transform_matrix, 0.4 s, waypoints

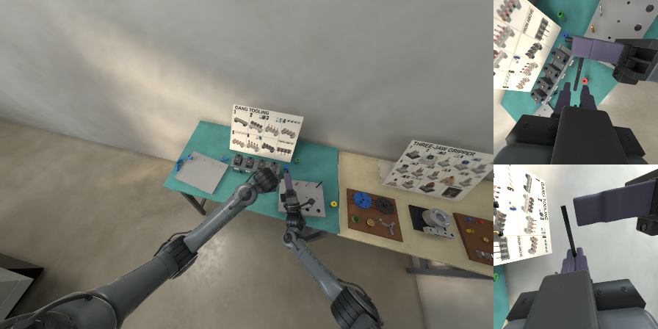R 601 -74 1115, 83 39 40, -46 10 88, 5. L 561 -5 1114, 46 -10 -88, -84 -37 -40, 22. Base. Head 15 60. Camera 225 17 1794, 49 13 -86, 26 -97 0
right matrix: -0.301 -0.464 0.833 0.601 0.918 0.096 0.385 -0.074 -0.259 0.880 0.397 1.115; gripper: 0.005
left matrix: 0.287 -0.840 0.460 0.561 -0.923 -0.371 -0.102 -0.005 0.256 -0.395 -0.882 1.114; gripper: 0.022
base: 0.000 0.000 0.000
head: 0.260 1.039

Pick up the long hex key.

right gripper: 0.000
left matrix: 0.610 -0.599 0.520 0.545 -0.689 -0.724 -0.026 0.107 0.392 -0.342 -0.854 1.121
